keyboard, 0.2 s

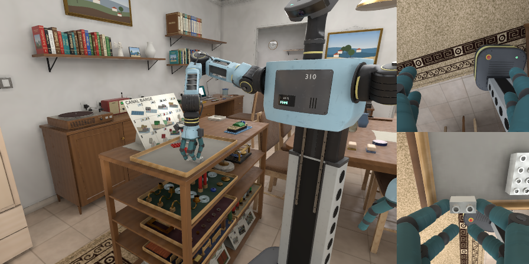R -30 349 863, 0 100 -1, 56 1 83, 27, tips 18 -21 131, 19 22 131, -19 14 129, -19 -13 129. L 428 352 394, 0 100 0, -64 0 77, 112, tips 19 66 131, 19 -66 131, -19 -66 131, -19 66 131. Base. Camera 421, 0 27 96, 100 2 0

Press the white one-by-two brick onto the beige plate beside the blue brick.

R> r1 w1 x15
